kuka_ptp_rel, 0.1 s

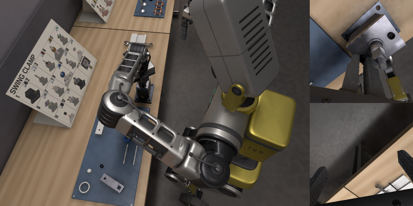R joints 0 103 20 122 -68 100 -130, 308 -360 234, 0 0 -100, 25 97 0, 110. L joints 107 -1 -110 82 -69 74 41, 417 -67 113, 0 0 -100, -58 -81 0, 9. Torso joints 348. Base. Camera 108 393 898, 24 -44 -87, -90 -44 -2

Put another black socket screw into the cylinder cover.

R: PTP_REL {A1 -0.08, A2 0.07, A3 0.01, A4 -0.03, A5 0.02, A6 -0.07, A7 -0.02}
L: PTP_REL {A1 -1.02, A2 0.36, A3 1.15, A4 -0.20, A5 -1.24, A6 1.00, A7 -12.75}
L: GRIP(0.0)
